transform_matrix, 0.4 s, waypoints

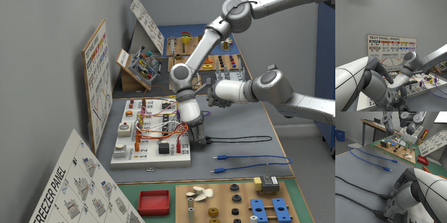R 611 110 9, -25 -1 -97, 1 100 -1, 0, tips 17 37 122, 19 58 124, 7 48 69, -11 46 62. L 563 160 164, 24 -68 -69, -93 4 -36, 11, tips 15 -32 134, 17 -71 135, 7 -47 80, -11 -43 71. Base. Camera 664 1783 734, 3 -94 -34, -100 -2 -5
right matrix: -0.969 0.012 -0.248 0.611 0.014 1.000 -0.008 0.110 0.247 -0.011 -0.969 0.009; gripper: 0.000; thumb: 0.017 0.037 0.122; index: 0.019 0.058 0.124; middle: 0.007 0.048 0.069; ring: -0.011 0.046 0.062
left matrix: -0.273 -0.931 0.243 0.563 -0.734 0.038 -0.678 0.160 0.622 -0.364 -0.694 0.164; gripper: 0.011; thumb: 0.015 -0.032 0.134; index: 0.017 -0.071 0.135; middle: 0.007 -0.047 0.080; ring: -0.011 -0.043 0.071
base: 0.000 0.000 0.000

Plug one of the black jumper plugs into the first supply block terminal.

right matrix: -0.927 0.153 -0.343 0.609 0.144 0.988 0.053 0.109 0.347 0.000 -0.938 0.034; thumb: 0.018 0.048 0.118; index: 0.021 0.048 0.118; middle: 0.007 0.048 0.068; ring: -0.011 0.046 0.061
left matrix: -0.268 -0.934 0.238 0.565 -0.733 0.037 -0.680 0.154 0.626 -0.357 -0.694 0.156; thumb: 0.015 -0.031 0.134; index: 0.017 -0.070 0.135; ring: -0.011 -0.044 0.070
